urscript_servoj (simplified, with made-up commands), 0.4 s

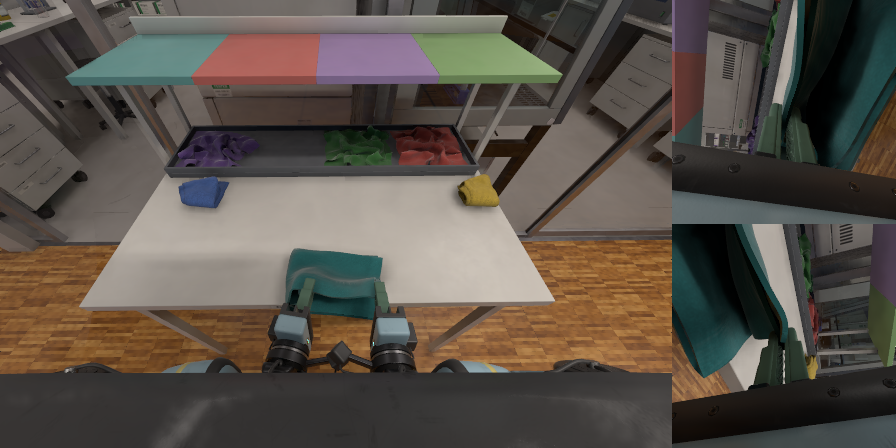R joints 50 30 -91 133 -51 -99 -9, 371 -87 878, 97 -1 -25, 25 0 97, 4. L joints 48 31 -89 128 -54 -84 -6, 382 54 868, 97 -17 -17, -17 0 -98, 7. Torso joints 434. Base. Head 0 52. Camera 175 0 1338, 62 0 -78, 0 -100 0
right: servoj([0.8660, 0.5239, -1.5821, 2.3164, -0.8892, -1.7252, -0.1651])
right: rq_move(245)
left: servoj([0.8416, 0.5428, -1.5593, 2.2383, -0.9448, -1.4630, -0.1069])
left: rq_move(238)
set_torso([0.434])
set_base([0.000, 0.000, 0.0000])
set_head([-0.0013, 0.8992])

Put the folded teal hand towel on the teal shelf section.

right: servoj([0.8774, 0.4997, -1.5669, 2.3088, -0.8712, -1.7291, -0.1845])
right: rq_move(255)
left: servoj([0.8571, 0.5637, -1.5370, 2.2728, -0.9136, -1.4602, -0.1262])
set_head([-0.0005, 0.8976])
